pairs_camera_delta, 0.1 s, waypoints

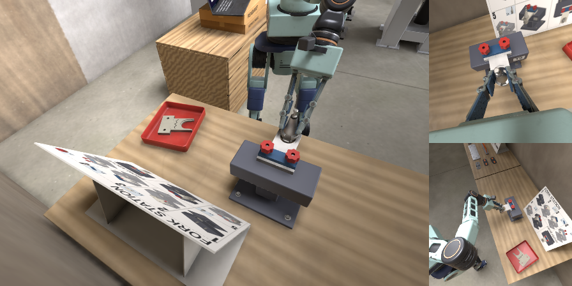R 194 -50 553, -26 93 27, -86 -34 37, 29. Camera 579, -7 -65 -76

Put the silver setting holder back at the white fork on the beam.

position x=-8 y=+10 z=-9 rotation rx=-0.2 ry=+0.2 rz=+0.2 grip=-10
